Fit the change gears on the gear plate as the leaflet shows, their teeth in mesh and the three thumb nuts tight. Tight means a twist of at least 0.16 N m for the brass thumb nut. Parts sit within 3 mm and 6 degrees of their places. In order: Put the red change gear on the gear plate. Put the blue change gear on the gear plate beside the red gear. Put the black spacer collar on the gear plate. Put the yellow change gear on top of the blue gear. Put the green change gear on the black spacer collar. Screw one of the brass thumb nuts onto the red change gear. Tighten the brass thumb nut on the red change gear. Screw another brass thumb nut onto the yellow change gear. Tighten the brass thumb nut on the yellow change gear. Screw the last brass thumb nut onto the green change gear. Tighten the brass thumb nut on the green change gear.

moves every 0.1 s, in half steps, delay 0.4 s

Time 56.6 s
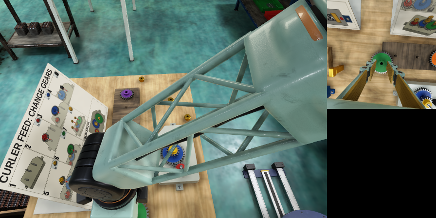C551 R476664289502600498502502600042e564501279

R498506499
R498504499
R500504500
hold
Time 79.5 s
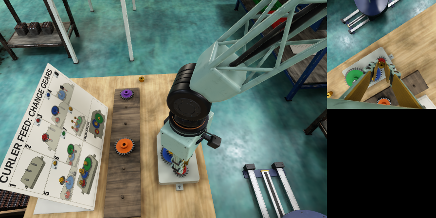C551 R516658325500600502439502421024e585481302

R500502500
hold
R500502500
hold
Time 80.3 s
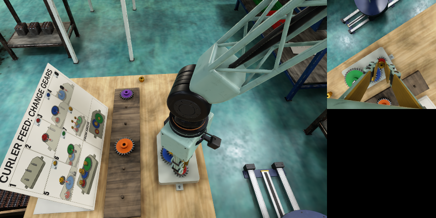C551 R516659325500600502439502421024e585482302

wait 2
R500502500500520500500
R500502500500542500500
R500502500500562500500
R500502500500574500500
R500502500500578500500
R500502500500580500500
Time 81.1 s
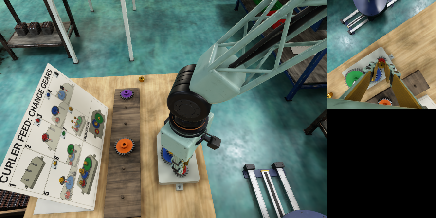C551 R516659325500600502434502425024e585482302

R500502500500580500500
R500502500500580500500
R500502500500580500500
R500502500500580500500
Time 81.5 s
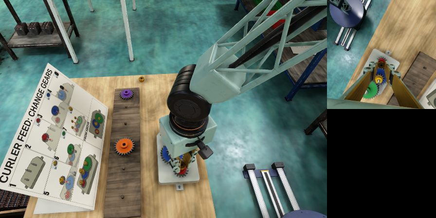C551 R516659325501600502405502467024e585482302

R500502500500580500500
R500502500500578500500
R500502500500578500500
R500502500500580500500
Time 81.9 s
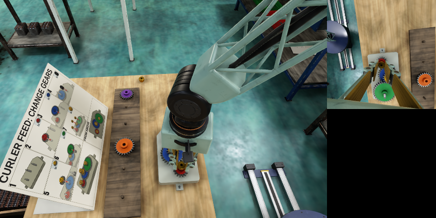C551 R516659325502600501402502520024e585482302

R500502500500580500500
R500502500500580500500
R500502500500580500500
R500502500500580500500
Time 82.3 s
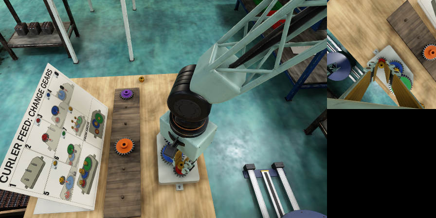C551 R515659325502600500436502577024e585482302

R500502500500580500500
R500502500500578500500
R500502500500578500500
R500502500500580500500
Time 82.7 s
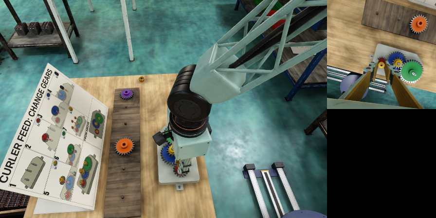C551 R515659325502600499491502600024e585482302

R500502500500578500500
R500502500500578500500
R499502502500578500500
R499502502500580500500
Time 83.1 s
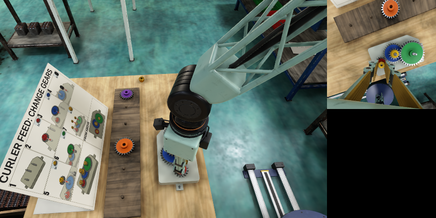C551 R515659325501600498549502587024e585482302

R500502500500580500500
R500502500500578500500
R500502500500578500500
R500502500500580500500
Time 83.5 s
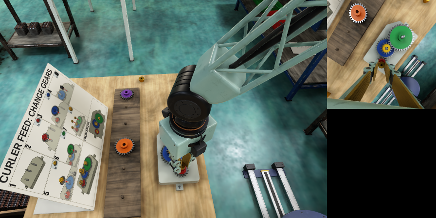C551 R515659325499600498590501544024e585482302

R500502500500578500500
R500502500500578500500
R500502500500580500500
R500502500500580500500
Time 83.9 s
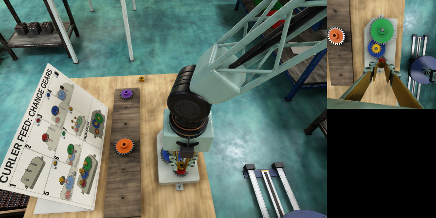C551 R515659326498600499599501485024e585482302

R500502500500578500500
R500502500500578500500
R500502500500576500500
R500502500500566500500
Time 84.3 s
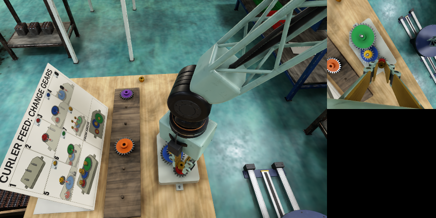C551 R515659326498600500573502432024e585482302

R500502500500552500500
R500502500500528500500
R500502500500510500500
hold
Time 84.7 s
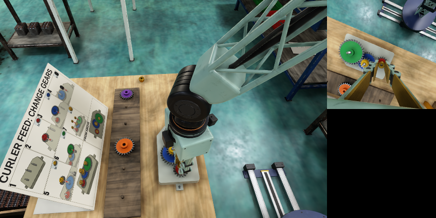C551 R515659326498600501523502403024e585482302

hold
hold
hold
hold
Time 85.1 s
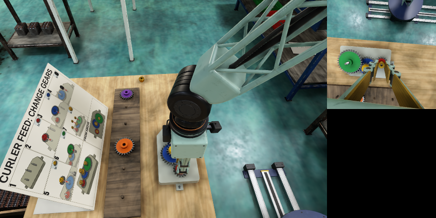C551 R516659326498600502497502400024e585482302

hold
hold
R500502500500498500515
R500502500500498500512
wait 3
R500500500
hold
hold
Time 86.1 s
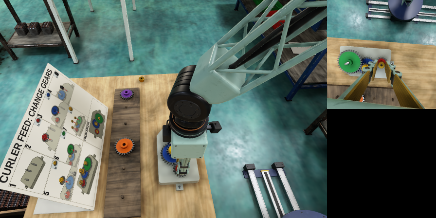C551 R516659326499600502498502400036e585482302

R500500500500478500500
R500500500500456500500
R500500500500438500500
R500500500500426500500
R500500500500420500500
R500500500500420500500
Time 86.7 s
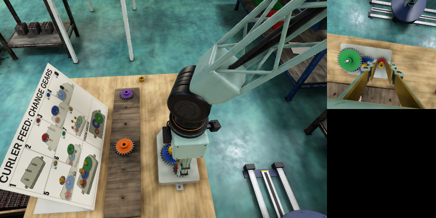C551 R516660326498600501504502400037e585482302

R500500500500420500500
R500500500500420500500
R500500500500420500500
R500500500500420500500
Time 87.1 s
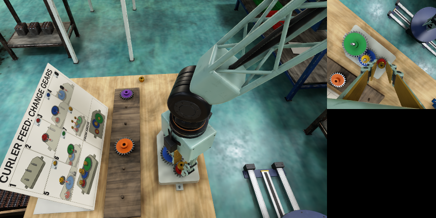C551 R515660326498600501554502416037e585482302

R500500500500420500500
R500500500500420500500
R500500500500420500500
R500500500500420500500
